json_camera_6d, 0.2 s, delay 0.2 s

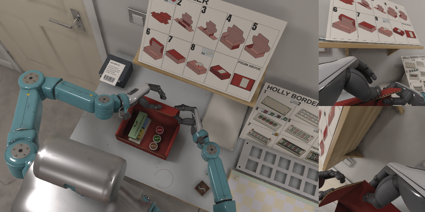R 59 12 1340, -92 -37 15, 40 -84 37, 1, tips 14 27 124, 20 43 123, 5 44 124. L 4 -16 1269, 76 38 53, -38 92 -10, 21, tips 16 -29 124, 21 -65 125, 4 -66 125. Base. Camera 2281, 0 -39 -92
{"right": {"position": [0.059, 0.012, 1.340], "rotation": [0.014, -0.401, -0.916, 0.397, -0.838, 0.373], "gripper": 0.001, "thumb": [0.014, 0.027, 0.124], "index": [0.020, 0.043, 0.123], "middle": [0.005, 0.044, 0.124]}, "left": {"position": [0.004, -0.016, 1.269], "rotation": [0.526, 0.125, -0.841, -0.385, 0.917, -0.105], "gripper": 0.021, "thumb": [0.016, -0.029, 0.124], "index": [0.021, -0.065, 0.125], "middle": [0.004, -0.066, 0.125]}, "base": [0.000, 0.000, 0.000]}

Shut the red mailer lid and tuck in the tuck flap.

{"right": {"position": [0.059, 0.012, 1.342], "rotation": [0.010, -0.403, -0.915, 0.400, -0.837, 0.373], "gripper": 0.000, "thumb": [0.019, 0.063, 0.109], "index": [0.018, 0.022, 0.110], "middle": [0.006, 0.032, 0.115]}, "left": {"position": [0.002, -0.001, 1.292], "rotation": [0.578, 0.082, -0.812, -0.395, 0.899, -0.191], "gripper": 0.023, "thumb": [0.014, -0.027, 0.125], "index": [0.021, -0.065, 0.125], "middle": [0.004, -0.066, 0.125]}, "base": [0.000, 0.000, 0.000]}
